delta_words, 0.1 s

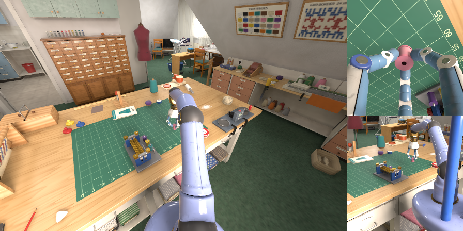R 8 600 692, 0 100 -1, -57 -1 -82, 22, tips 0 -19 147, 16 9 146, -17 10 147. Camera 689, 0 60 80, 100 0 0

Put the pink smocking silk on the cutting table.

R right 10 down 21 away 17 tipaway 0 close 15t500512495i488492494m514490492
